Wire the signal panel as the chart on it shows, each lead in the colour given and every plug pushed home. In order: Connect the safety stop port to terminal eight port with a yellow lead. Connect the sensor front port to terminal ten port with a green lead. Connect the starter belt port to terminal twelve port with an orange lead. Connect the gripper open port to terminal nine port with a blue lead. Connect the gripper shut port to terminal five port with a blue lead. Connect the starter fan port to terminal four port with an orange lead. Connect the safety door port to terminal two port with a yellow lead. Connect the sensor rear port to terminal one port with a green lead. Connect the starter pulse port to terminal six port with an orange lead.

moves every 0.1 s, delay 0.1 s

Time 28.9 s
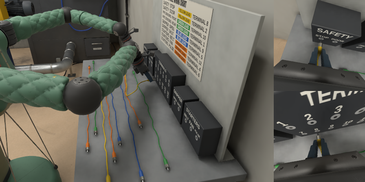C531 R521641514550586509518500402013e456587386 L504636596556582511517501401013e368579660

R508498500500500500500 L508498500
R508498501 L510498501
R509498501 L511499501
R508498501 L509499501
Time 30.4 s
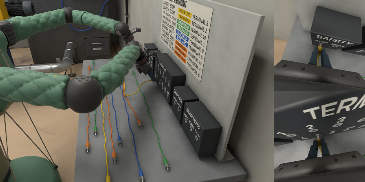C531 R525641514550586509518499402013e457587388 L507635597556582511517502401013e370580659

hold
R497497499500500500514 L500498499500500499514
hold
hold
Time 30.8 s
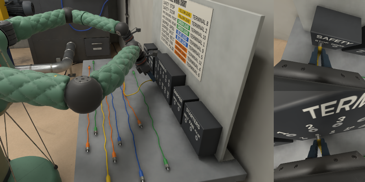C531 R524641514551586509518499402019e457587388 L507635597556582511517501401019e370580659

R499498498
R495493497500501501500 L497496498500498500500
R487482495500502501500 L494491498500494501500e508496496
R478476486500505500500 L491486498500490501500e508493496
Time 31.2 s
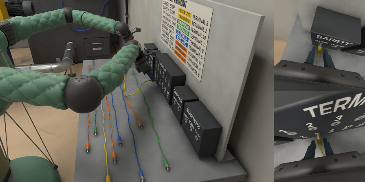C531 R523639514550586508517499402027e457587387 L507635596556582512519501402027e370580659

R470478471500511500503 L489482498499488501503
R472485459500516501500 L488483495499487501500
R482492451500519502500 L489486493500486502500
R493499446500520502496 L490492490500484502496
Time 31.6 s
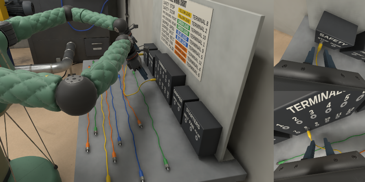C531 R512631501550586500500500400030e454582378 L502628595551583521536500407030e371576658

R502501442501520502500 L490495486499483502500
R506501440501520502500 L490496484499483502500
R508500441501520501500 L490496484499483501500
R507499444500519501500 L490496483499483501500
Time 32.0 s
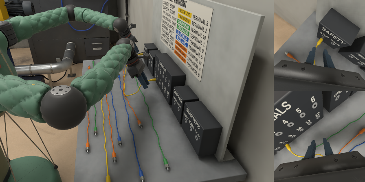C531 R514632476546588487471501404026e450582364 L499627590543585531558501419026e377575655

R505498442500519501500 L490498483499483502500
R505498440501520501500 L492498482499482502500
R505499442501520501500 L494498483499483501500
R505499443501519501500 L496497482499483501500
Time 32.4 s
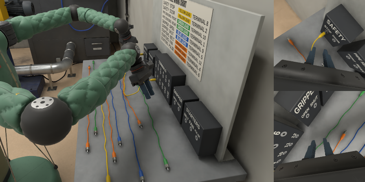C531 R517632452539589476445502417026e443583350 L496626583532586539577500437026e386574650

R505498443501519501500 L497498482498483501500
R505498442501519501500 L498498481498483501500e527500480
R506499443500520501500 L498498482498483501500e526500480
R506499444500519501500 L499498482499483501500e526500479
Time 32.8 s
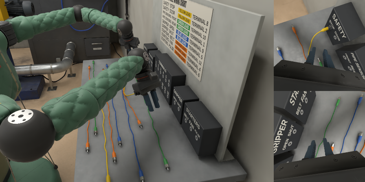C531 R520632427530590467423502436026e436584339 L495626575520588543591500458026e395574644

R505498443501520501500 L500500482499483501500e525499479
R505497442501520501500 L500500481498483501500e524492478
R505496443501519501500 L499500483498483500500e521486479
R505498443501519501500 L498504484498482500500e520486479
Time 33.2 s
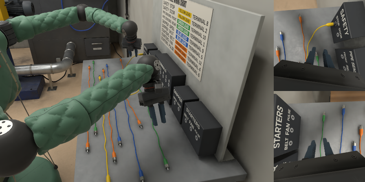C531 R523632403517591461408501461026e429584330 L496627568507589545598501482026e403571637

R506500447501518501500 L499509485498483500500e520490479
R506508453500516501500 L500513486498485500500e519490479
R504519465500510500500 L501515489498487500500e517494481
R501525477500505500500 L500512492499489500500e514502485
